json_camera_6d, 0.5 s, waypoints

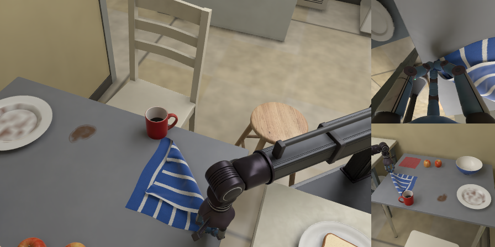R 75 296 903, -5 68 73, -38 -69 61, 2, tips 0 -6 148, 9 6 147, -7 6 147. Camera 897, 5 -68 -73
{"arm": {"position": [0.075, 0.296, 0.903], "rotation": [-0.922, 0.251, -0.295, -0.384, -0.690, 0.613], "gripper": 0.002, "thumb": [0.000, -0.006, 0.148], "index": [0.009, 0.006, 0.147], "middle": [-0.007, 0.006, 0.147]}}

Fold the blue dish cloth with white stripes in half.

{"arm": {"position": [0.075, 0.301, 0.907], "rotation": [-0.921, 0.251, -0.298, -0.386, -0.691, 0.611], "gripper": 0.004, "thumb": [0.000, 0.010, 0.139], "index": [-0.008, -0.005, 0.136], "middle": [0.010, -0.005, 0.135]}}
